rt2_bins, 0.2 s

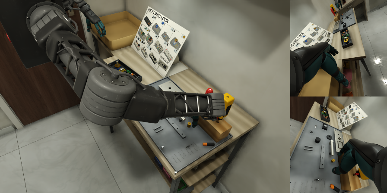R 413 -527 127, 3 -1 -100, 46 89 0, 33, tips 14 14 125, 15 79 126, 6 43 74, -10 40 66. L 336 338 154, 0 0 -100, -42 91 0, 96, tips 15 12 123, 21 -106 124, 4 -106 125, -13 -107 122. Base. Camera -26 -870 783, 37 60 -71, 85 -53 -1

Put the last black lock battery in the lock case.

0 138 96 117 129 132 117 169 128 128 128 128 128 128 128 128 128 128 128 128 128 128 128 128 128 128 0 128 128 128 128 128 128 128 128 128 128 128 128 128 128 128
